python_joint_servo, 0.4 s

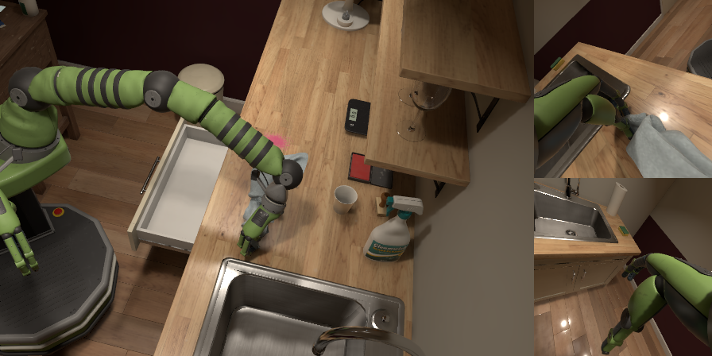R joints -55 26 -13 111 -55 42 80, 516 73 1145, 0 0 -100, 100 0 0, 118, tips 15 -28 141, 23 110 144, 6 110 144. L joints 36 55 1 47 15 76 -110, 666 595 929, -2 7 -100, -35 93 7, 21, tips 15 -22 147, 23 -57 144, 6 -58 144. Torso joints 524. Camera 1200 160 2098, -48 40 -79, 54 84 10
right.servo_j([-0.967, 0.450, -0.220, 1.934, -0.953, 0.727, 1.388])
right.gripper.move(0.118)
right.move_thumb(0.015, -0.028, 0.141)
right.move_index(0.023, 0.110, 0.144)
right.move_middle(0.006, 0.110, 0.144)
left.servo_j([0.630, 0.957, 0.026, 0.814, 0.254, 1.328, -1.921])
left.gripper.move(0.021)
left.move_thumb(0.015, -0.022, 0.147)
left.move_index(0.023, -0.057, 0.144)
left.move_middle(0.006, -0.058, 0.144)
torso.move(0.524)

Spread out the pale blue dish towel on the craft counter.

left.gripper.move(0.006)
left.move_thumb(0.015, -0.028, 0.147)
left.move_index(0.023, -0.047, 0.144)
left.move_middle(0.006, -0.049, 0.144)
